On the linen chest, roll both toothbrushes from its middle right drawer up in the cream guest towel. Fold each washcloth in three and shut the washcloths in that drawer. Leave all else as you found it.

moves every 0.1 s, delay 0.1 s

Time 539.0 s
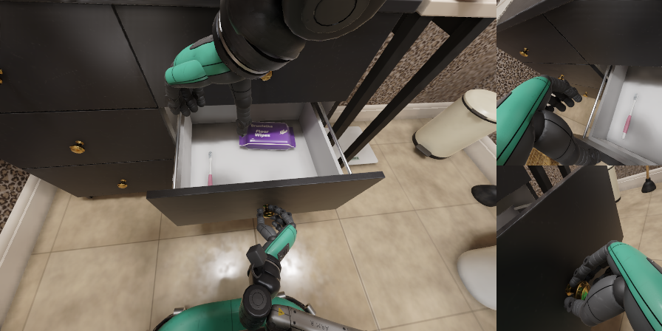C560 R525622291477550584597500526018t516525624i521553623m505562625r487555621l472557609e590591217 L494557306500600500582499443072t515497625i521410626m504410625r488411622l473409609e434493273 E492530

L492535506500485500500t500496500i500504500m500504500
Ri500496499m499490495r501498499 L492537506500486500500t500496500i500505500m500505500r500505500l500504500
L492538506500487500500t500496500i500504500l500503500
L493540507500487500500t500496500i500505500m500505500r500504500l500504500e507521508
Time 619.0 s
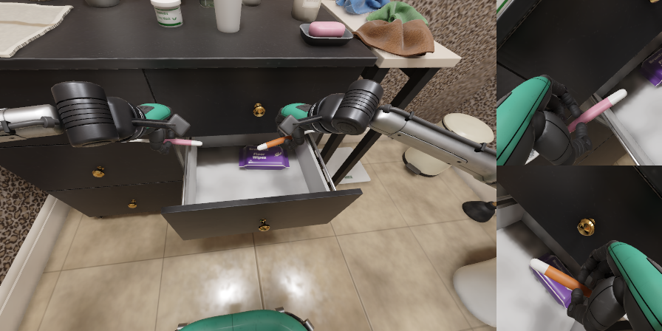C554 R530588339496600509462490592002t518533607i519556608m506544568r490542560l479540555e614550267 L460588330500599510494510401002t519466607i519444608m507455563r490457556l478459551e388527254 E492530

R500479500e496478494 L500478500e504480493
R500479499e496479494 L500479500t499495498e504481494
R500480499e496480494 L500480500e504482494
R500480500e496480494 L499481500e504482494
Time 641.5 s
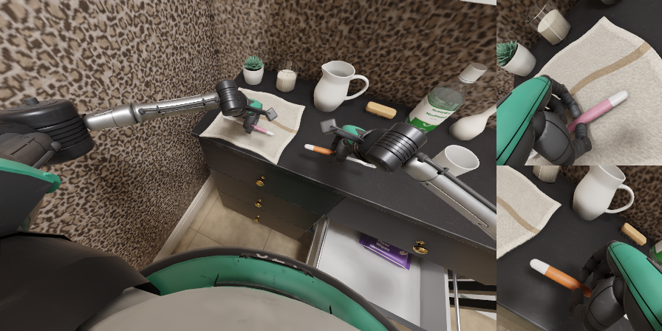C559 R558607328485598510536496593002t518534607i519556608m506544568r490542560l479540555e614573236 L505623364500600500456500410002t518467607i519444607m507455563r490457556l478459551e417561307 E514555

L500502500
hold
hold
hold
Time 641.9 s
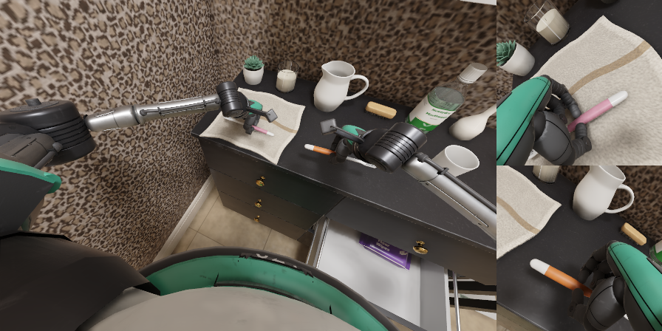C559 R558607328485598510536496593002t518534607i519556608m506544568r490542560l479540555e614573236 L505624364500600500456500410002t518467607i519444607m507455563r490457556l478459551e417561307 E514555

Lt500497499i501503499
Lt501500500i500501500
Lt500501500i500499500
Lt500502500i500498499
Lt500503500i500497499
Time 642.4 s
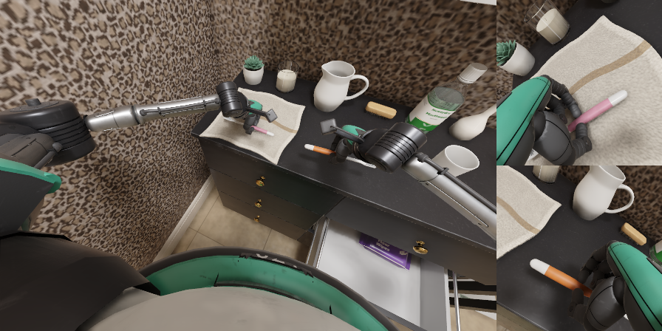C559 R558607328485598510536496593002t518534607i519556608m506544568r490542560l479540555e614573236 L505624364500600500456500410003t518467607i518443608m507455563r490457556l478459551e417561307 E514555

Lt500505501i499494500m500501502r500501502l500501501
Lt499505500i499492500m500501506r500501504l500501503
Lt499503499r500501503l500501503
Lm500500506r500501506l501501505
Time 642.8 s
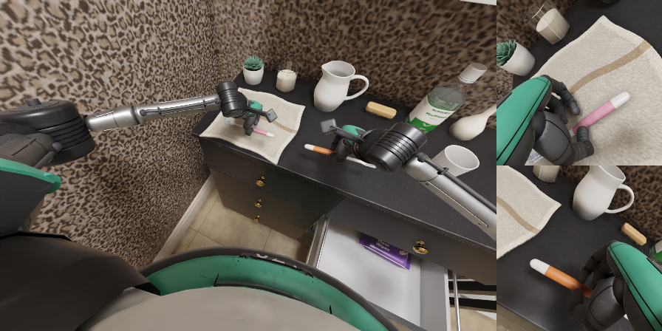C559 R558607328485598510536496593002t518534607i519556608m506544568r490542560l479540555e614573236 L505624364500600500456500410011t518472607i518437607m507456566r490458558l478459552e417561307 E514555

Lm500500505
Lm500500504r500501505l500500503
Lm500500503r500500502l500500502
Lr500500502l500500502
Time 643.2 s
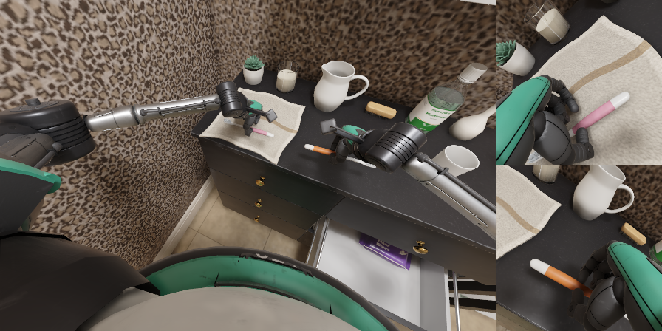C559 R558607328485598510536496593002t518534607i519556608m506544568r490542560l479540555e614573236 L505624364500600500456500410013t517473606i518433607m507457573r490460564l479460557e417561307 E514555

hold
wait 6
L500494500
L500488500i500499500
L499482500
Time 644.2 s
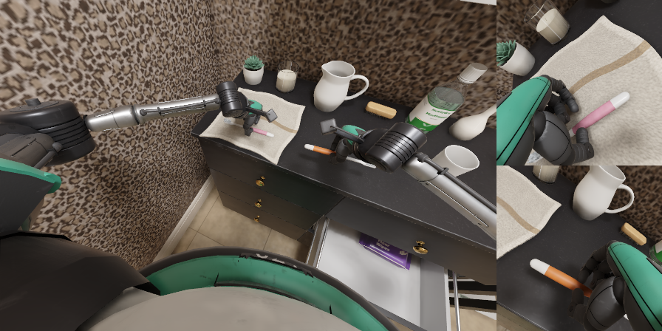C559 R558607328485598510536496593002t518534607i519556608m506544568r490542560l479540555e614573236 L505623364500600500456500410013t517473606i518433607m507457574r490460566l478460559e417561307 E514555

L497479500501500499500t500501500i500498500
L490478500503500496500
L482479498506500494500t500502500
L473482495507501493500
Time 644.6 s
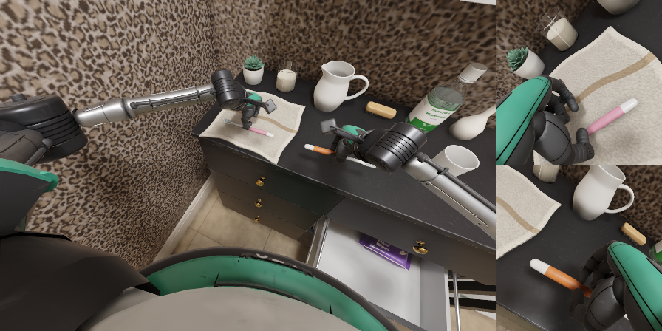C559 R558607328485598510536496593002t518534607i519556608m506544568r490542560l479540555e613573236 L504615365503600502456503410015t517474606i518432607m507457574r490460566l478460559e413558307 E514555

L467483494507501492500i499499500
L462487494507501491500
R499499500 L461490494508500491500t499501500
R495500503500501500500 L464495494508501492500
